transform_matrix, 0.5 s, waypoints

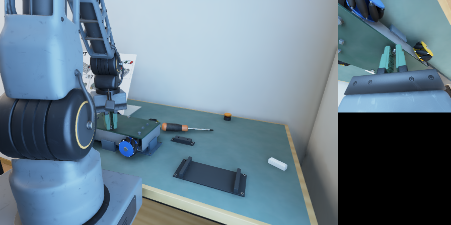R 355 73 87, 0 0 -100, -68 73 0, 10. Base. Camera -190 -256 362, 91 23 -35, 26 -97 3
matrix: -0.731 -0.683 0.001 0.355 -0.683 0.731 0.002 0.073 -0.002 0.001 -1.000 0.087; gripper: 0.010
base: 0.000 0.000 0.000

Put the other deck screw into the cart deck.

matrix: -0.736 -0.677 0.002 0.355 -0.677 0.736 0.004 0.073 -0.004 0.002 -1.000 0.087; gripper: 0.025
